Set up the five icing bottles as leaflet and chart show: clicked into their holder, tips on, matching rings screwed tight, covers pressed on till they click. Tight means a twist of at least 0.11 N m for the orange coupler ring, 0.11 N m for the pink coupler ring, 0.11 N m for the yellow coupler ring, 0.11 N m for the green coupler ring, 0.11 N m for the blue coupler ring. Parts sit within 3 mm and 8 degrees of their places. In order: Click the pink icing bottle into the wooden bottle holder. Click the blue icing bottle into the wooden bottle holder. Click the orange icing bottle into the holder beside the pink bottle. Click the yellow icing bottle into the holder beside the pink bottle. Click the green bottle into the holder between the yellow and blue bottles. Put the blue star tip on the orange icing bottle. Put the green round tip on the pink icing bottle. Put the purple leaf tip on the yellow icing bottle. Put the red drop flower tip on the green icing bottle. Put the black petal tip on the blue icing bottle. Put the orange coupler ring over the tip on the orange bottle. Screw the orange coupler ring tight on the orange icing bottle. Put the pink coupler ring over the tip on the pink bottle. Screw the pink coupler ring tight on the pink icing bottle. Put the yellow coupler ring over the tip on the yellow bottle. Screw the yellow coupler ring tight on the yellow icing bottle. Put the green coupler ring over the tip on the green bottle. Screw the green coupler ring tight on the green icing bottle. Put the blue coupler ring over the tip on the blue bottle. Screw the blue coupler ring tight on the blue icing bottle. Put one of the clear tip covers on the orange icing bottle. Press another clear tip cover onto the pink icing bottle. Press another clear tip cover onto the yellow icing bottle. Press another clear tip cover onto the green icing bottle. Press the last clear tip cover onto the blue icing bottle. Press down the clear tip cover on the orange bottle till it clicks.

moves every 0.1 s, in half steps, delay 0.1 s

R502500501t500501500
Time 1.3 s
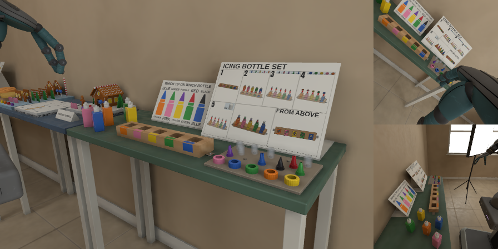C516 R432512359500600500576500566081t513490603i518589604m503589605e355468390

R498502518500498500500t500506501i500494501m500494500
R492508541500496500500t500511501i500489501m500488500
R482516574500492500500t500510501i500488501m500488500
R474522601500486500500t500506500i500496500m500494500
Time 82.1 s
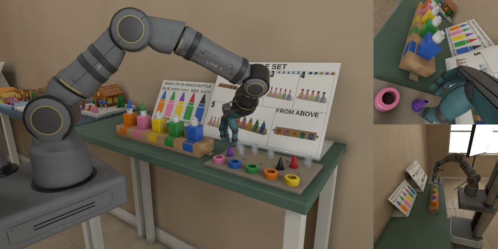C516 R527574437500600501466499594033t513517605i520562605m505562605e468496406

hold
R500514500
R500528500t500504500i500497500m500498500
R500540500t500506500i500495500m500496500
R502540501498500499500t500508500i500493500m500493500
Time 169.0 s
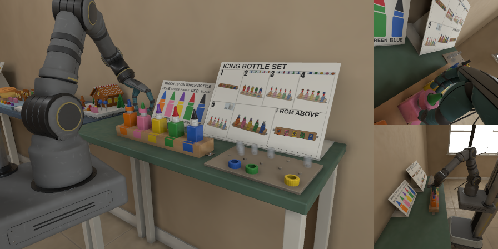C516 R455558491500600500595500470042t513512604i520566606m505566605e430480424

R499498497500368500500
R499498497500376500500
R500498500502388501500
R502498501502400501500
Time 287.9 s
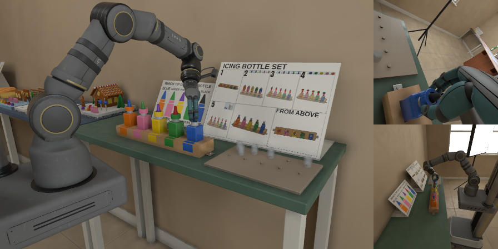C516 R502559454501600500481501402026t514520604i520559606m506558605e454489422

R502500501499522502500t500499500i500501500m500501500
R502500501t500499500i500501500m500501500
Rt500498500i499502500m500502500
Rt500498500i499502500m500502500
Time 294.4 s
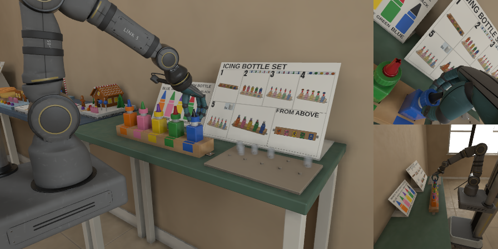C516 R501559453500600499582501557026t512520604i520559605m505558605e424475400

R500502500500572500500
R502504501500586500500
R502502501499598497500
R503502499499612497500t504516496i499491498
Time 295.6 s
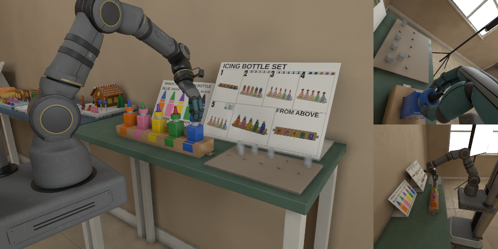C516 R502559453500600501521500402026t514520604i520559605m505558605e447484418

R501502498497598501500t501515497i499492498e552544522
R501502498499564502500t501507499i499496499m500497499
R501500498500534500500t501500500i500501500m500501500
Rt501499500
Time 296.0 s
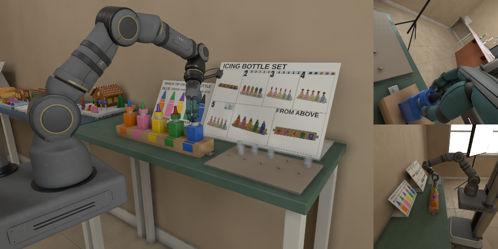C516 R502559453500600499469499405027t513519604i520558605m505558605e456491423

Rt501499500i500502500m500502500
Rt501498500i500503500m500502500
Rt501497500i500504500m500504500
Rt501494500i500505500m500506500
Rt500496500i500504500
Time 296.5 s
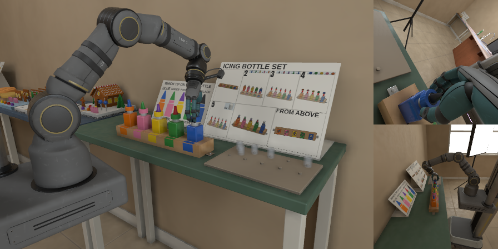C516 R502559453500600499466500406032t513517604i520561605m505560605e457492423

Rm500504500
hold
hold
R500498500500496500500
R500496500500478500500
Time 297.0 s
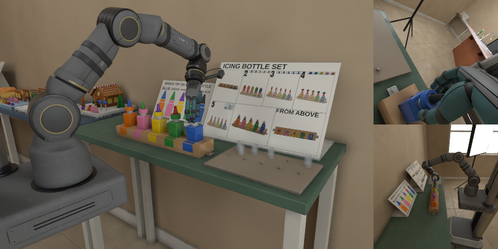C516 R502559453500600499466500406042t513512604i520566605m505567605e457492423

R500496500500454500500
R500496500500418500500
R500496500500392500500
R500496500500374500500
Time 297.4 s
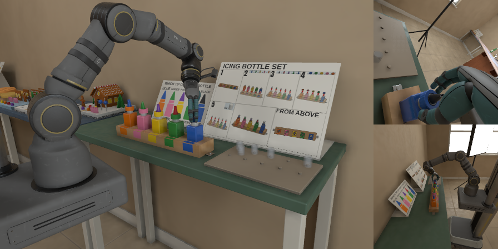C516 R502558453500600500497500400042t513512604i520566605m505567605e454489422

R500498500500368500500
R501498498500366500500
R498498499499366502500
R498498499499368502500
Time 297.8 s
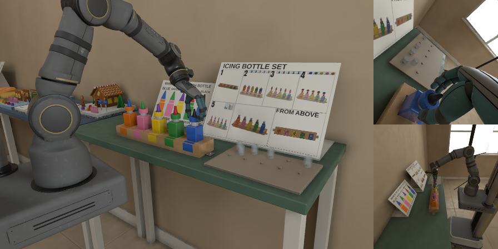C516 R502558453500600500568500427042t513512604i520566605m505567605e442480414

R498500499500368500500
R500500500500376500500
R500500500502384501500
R502498501502398501500
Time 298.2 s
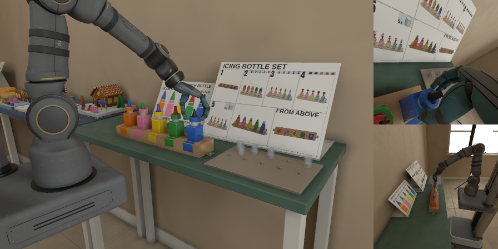C516 R501558453500600499600500495042t513512604i520566605m505567605e427475404

R504498501503412499500
R504496501503424499500
R506498499501430498500
R504498498500430500500
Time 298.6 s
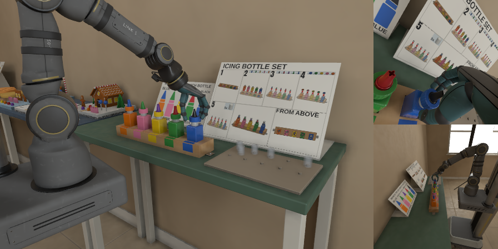C516 R501558453499600499589501545042t513512604i520566605m505567605e422474401

R503500499500426500500
R502500501500424500500
R502498504502418501500
R503498502502402501500
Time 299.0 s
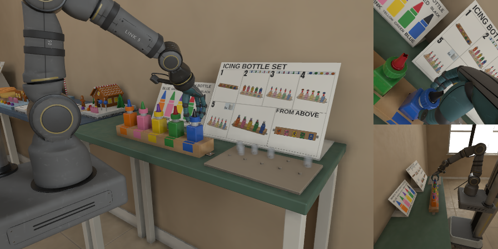C516 R501558453500600499562501578042t513512604i520566605m505567605e425474400

R503498502502384501500
R504500501503370499500
R502500501503366499500
R500500500502364501500
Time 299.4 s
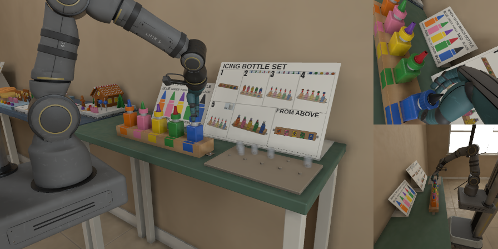C516 R502558453500600499510501600042t513512604i520566605m505567605e436477405

R500500500499366502500
R501502498499366502500
R501502498499366502500t499504500i500497500m500497500
R501502498499366502500t499506500i500495500m500495500
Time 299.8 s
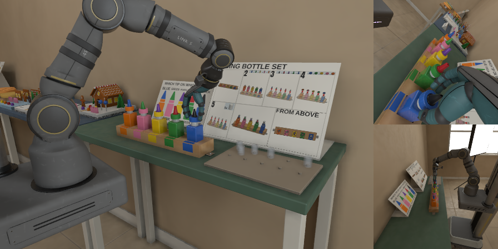C516 R502558453501600500428501569042t513512604i520566605m505567605e451484412

R500500500499372502500
R502500501499392502500t500505500i500495500m500495500
R502502501500418500500t500504500i500496500m500495500
R500504500500452500500t500499500i500496500m500495500
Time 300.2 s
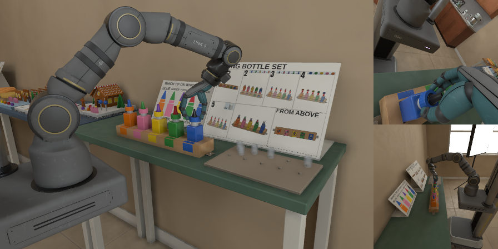C516 R502558453500600500400500504030t513518604i520560605m505561605e461493419

Rt500500499i500501500m501500500
R500506500498494499500t500507498i500498499m500498499
R502506501498504499500t501515497i499495499m500496498
R500504500500524500500t501517496i499493498m499494498
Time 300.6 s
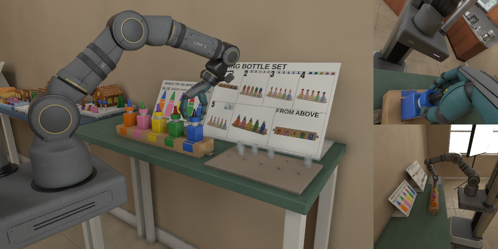C516 R502559453500600500401500489029t513518604i520559605m506559605e462495421

R500502500500548500500i499493499
R500502500500582500500
R500502500500608500500m500493498
R500502500500626500500
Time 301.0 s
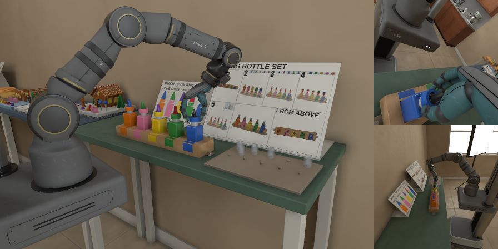C516 R502559453500600499402500520026t513520604i520558605m505559605e461493419

R500502500500630500500
R500502500500632500500
R500502500501632498500
R501502498501632498500
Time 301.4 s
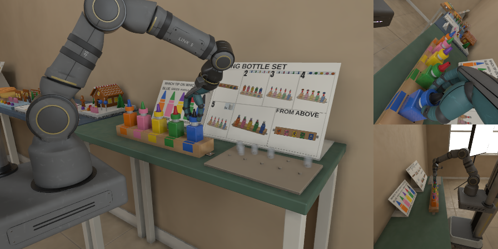C516 R502559453500600499442501582026t513520604i520558605m505559605e452484411

R501502498501630498500
R501502498502630501500
R501502498502626501500
R501502498501614498500
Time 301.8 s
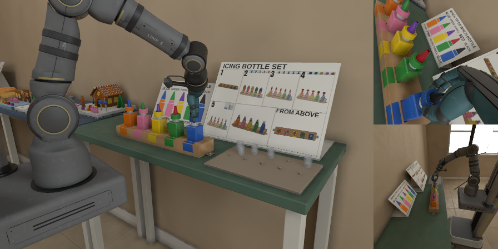C516 R501559453500600499516501599026t513520604i520558605m505559605e437477405

R501502498498600499500
R501502498498588499500
R500502500500578500500
R500502500501572498500
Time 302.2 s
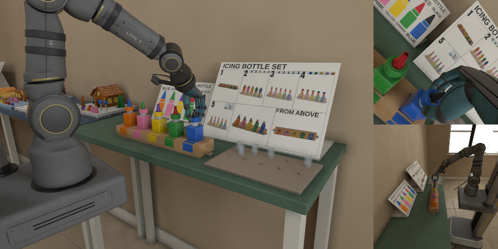C516 R501559453499600499569501572026t513521604i520559605m505559605e426475401

R500502500500566500500
R502502501498568499500
R502504501497574501500
R503502499498580499500
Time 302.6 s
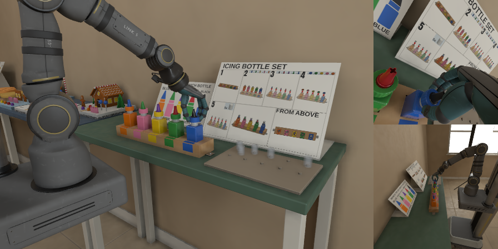C516 R501559453499600500592501539026t512521604i520559605m505559605e423474400

R504502498498590499500
R504502498498604499500
R504502498497618498500
R504502498497626498500
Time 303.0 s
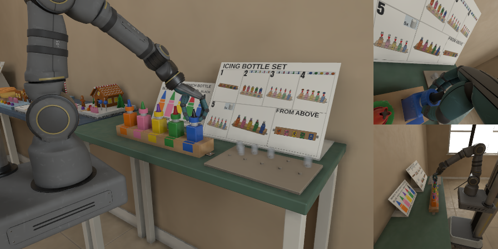C516 R501559453499600501599501485026t512521604i520559605m505559605e426475404

R503502499497630498500
R504502498497630501500
R502502497497632501500
R502502497499630502500
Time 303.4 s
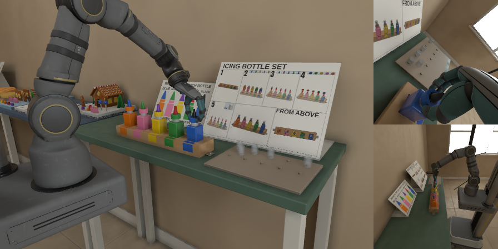C516 R502559453500600501561500421026t513520604i520559605m505559605e439479413

R502502497497624501500
R501502498497604501500
R501502498498578503500t501509499i499495499m500495499
R499500497499546502500t500502500i500499500m500499500
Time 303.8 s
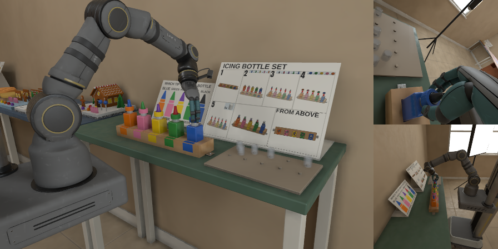C516 R502559453501600500497500400026t513520604i520558605m505559605e451487422

Rt500499500i500501500m500501500
Ri500502500m500502500
Rt500499500i500503500m500502500
Rt500498500i500503500m500503500
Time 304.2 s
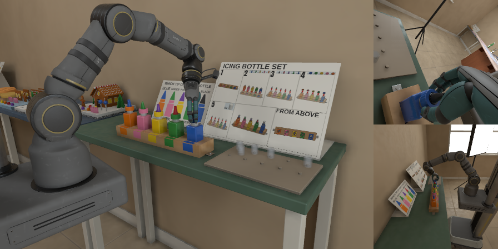C516 R502559453501600500483500401030t512518604i520560605m505561605e453490424

Rt500495500i500506500m500505500
Rt500494500
hold
Rt500498500
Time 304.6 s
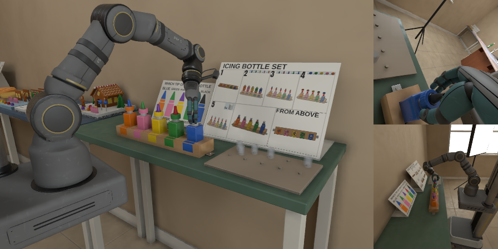C516 R502559453500600500483500401040t512513604i520566605m505565605e453490424

Rm500501500
R502498501
R502496501500488500500e502498494
R502496501500468500500
R501496498500438500500
R501496498500408500500
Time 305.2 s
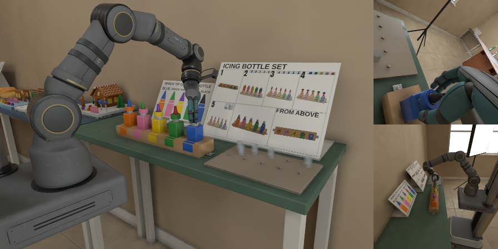C516 R502559453500600500489500401042t512512604i520566605m505567605e453489423

R498496499500388500500
R500496500500376500500
R500496500500374500500
R500496500499372502500
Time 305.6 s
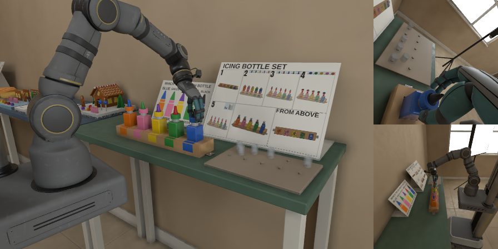C516 R502559453500600500547500412042t512512604i520566605m505567605e444482417

R498498499499372502500
R498498499500372500500
R500500500500380500500
R500498500502392501500
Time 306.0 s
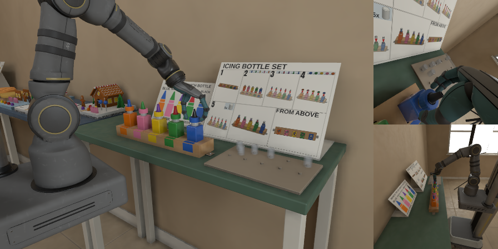C516 R502559453499600499592500460042t512512604i520566605m505567605e430476406

R500500500502402501500
R503498499503414499500
R504498501503422499500
R504498501501430498500
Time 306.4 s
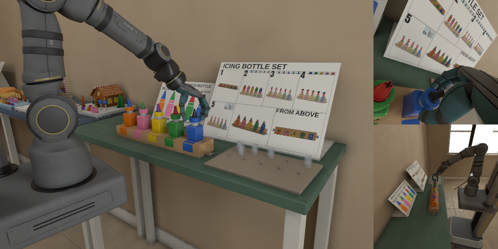C516 R501559453499600499595501530042t512512604i520566605m505567605e422474401

R504498501500432500500
R503500499500428500500
R503500499500422500500
R503498502501416498500
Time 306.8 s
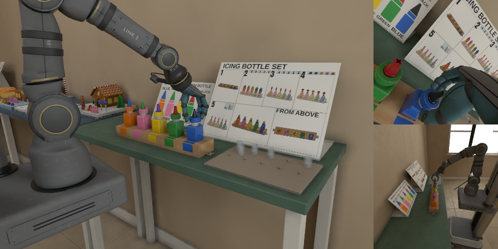C516 R501559453500600499579501561042t512512604i520566605m505567605e424474400

R503498502503404499500
R503498502502390501500
R502498501502378501500
R502500501500372500500
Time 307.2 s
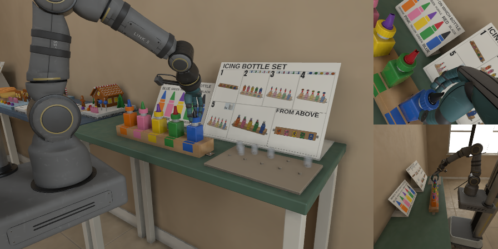C516 R501558453500600499531501595042t512512604i520566605m505567605e432476403

R500500500500370500500
R500502500499372502500t501502500i500498500m500499500
R501502498499372502500t501505500i500495500m500495500
R501502498499374502500
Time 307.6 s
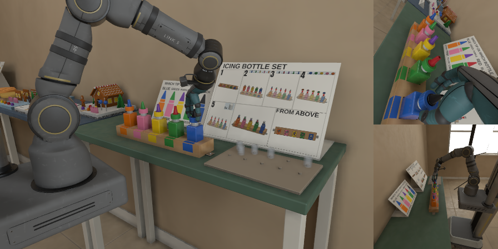C516 R502558453501600499457501590042t512512604i520566605m505567605e446481410

R503502499501390503500t500505500i500495500m500495500
R502502501501412503500t500504500i500495500m500496500
R500502500499446502500i500495500m500496500
R500504500500472500500t500503500i500499500m500496500
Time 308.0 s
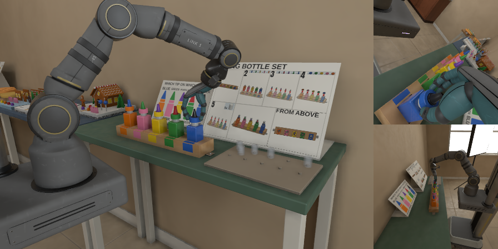C516 R502559453500600500410500543031t513517604i520560605m505561605e458490416

R501504498t500499500m500496500
R501506498500500500500t500504499i499497499m500499499
R501504498500522500500t500510498i499494499m500497499
R501504498500550500500t501516497i499491498m500494498
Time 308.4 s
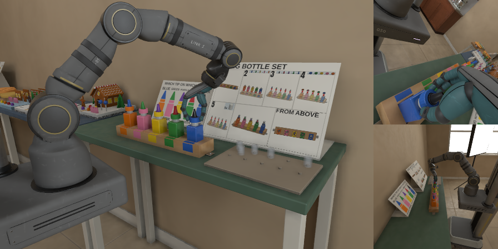C516 R502559454500600500405500532029t513517604i520559605m505558605e459491417

R500502500500584500500t501516496
R500502500500612500500i499491498m500493498
R500502500500628500500t502515496
R500500500500636500500
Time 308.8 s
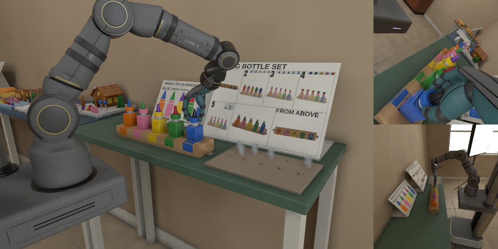C516 R502559453500600500425500567026t512519604i520558605m505558605e454486413

R501500498500636500500t503515496
R501502498500636500500
R499502497500636500500
R499502497500634500500
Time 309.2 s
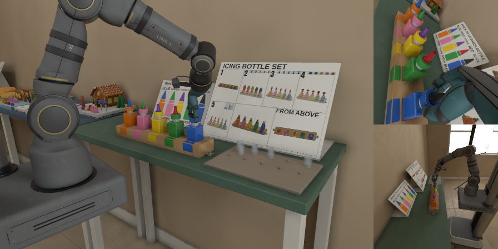C516 R502560453500600499496501600026t512520604i521557605m505558605e439478406

R498502499500618500500
R500502500501594498500
R500502500499576497500
R500502500498566499500
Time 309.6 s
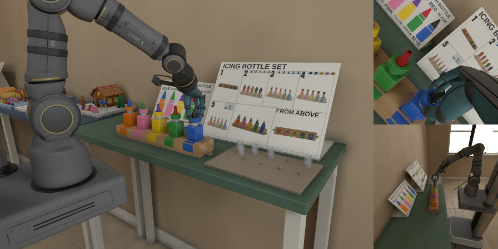C516 R502560453499600499563501578026t513520604i521558605m505558605e427475401

R499502502500564500500
R499502502500564500500
R500502500500564500500
R502502501498564499500
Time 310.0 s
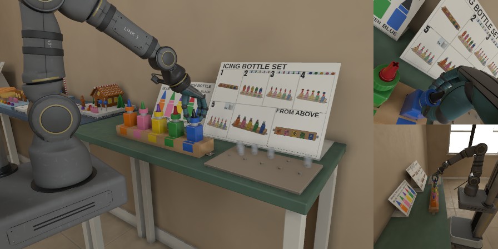C516 R501560453499600500587501548026t513520604i521558605m505558605e423474400

R502502501498574499500
R502502501498598499500
R503502499498620499500
R503502499498632499500
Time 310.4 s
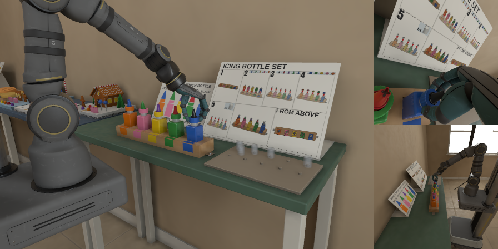C516 R501560453499600500600501507026t512520604i521558605m505558605e425475403

R503502499498636499500t503515497
R502502501498636499500
R500502500498628499500
R500502500497610501500
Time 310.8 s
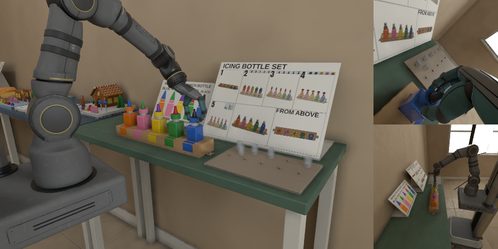C516 R502560453500600501575501434026t513520604i521558605m505558605e437478412

R500502500497594501500
R500502500497584501500
R501502498497580501500t506515496
R501502498499578502500
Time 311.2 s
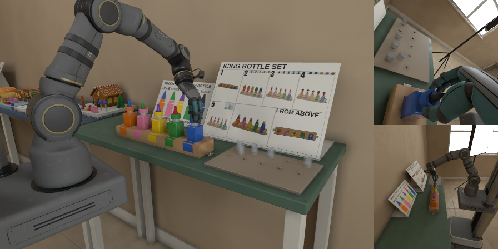C516 R502560453500600500525500403026t510520604i521557605m506558605e447485420

R501500498500568500500
R501500498500544500500t509516496m499492497
hold
R503500499t512516496i497491498m499493498
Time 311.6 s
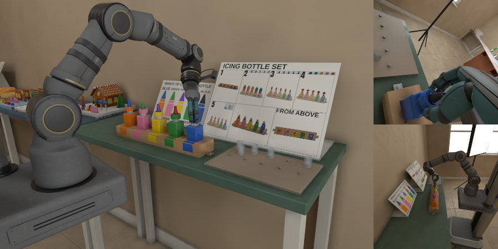C516 R501560453500600500486500401025t508520604i521557605m506557605e452489424

hold
hold
Rt507509499i499495499m500496499
R501502498t500501500i500499500m500499500
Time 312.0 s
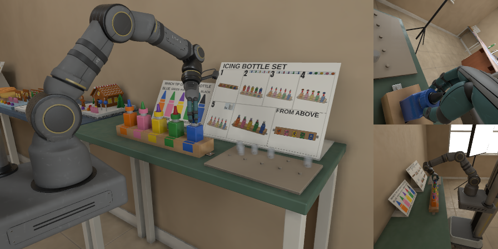C516 R502560453500600500484500401026t511519604i520557606m505557605e453490424

Rt496500500i501501500m500501500
Rt497499500i500502500m500502500
Rt498499500i500503500m500502500
Rt499498500i500503500m500503500
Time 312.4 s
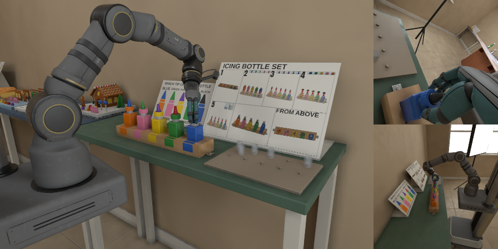C516 R502560453500600500483500401030t509517604i521559606m505559605e453490424

Rt501494500i500507500m500506500
Rt503494500m501506500
Rt504497500i499505500
hold
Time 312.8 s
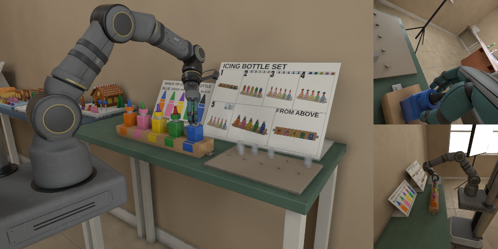C516 R502560453500600500483500401041t510512605i521565606m505565605e453490425

Rm500501500
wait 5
R503498499
R503492499500498500500
R501472498500488500500
R503452499500474500500t501501500i500499500
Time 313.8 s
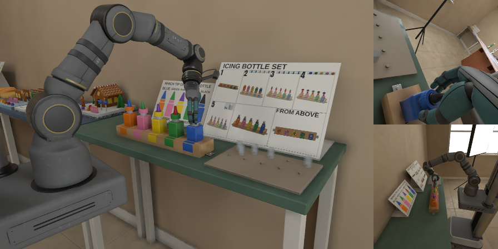C516 R502559453500600500484500401042t512512604i520567606m505566605e453490425

R517432497500446500500m500499500
R537428495500422500500
R566448491500404500500
R585478487500398500500
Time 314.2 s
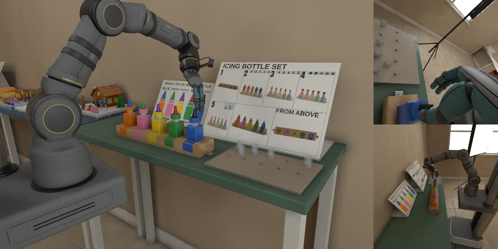C516 R505549453500600500517500401041t513513604i520566606m505566605e448486421

R594520485500398500500
R589550485500398500500
R578572487500398500500
R571582487501398498500
